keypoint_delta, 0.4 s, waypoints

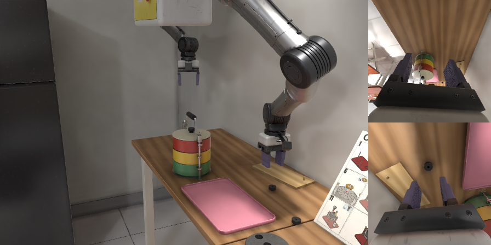R 301 456 1092, -1 100 -1, -95 -1 -32, 42. L 18 256 1575, 0 99 -14, 100 0 0, 70. Base. Camera 562, 0 27 96, 100 1 0

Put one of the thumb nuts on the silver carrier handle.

R502589496501500500501500501 L500500500
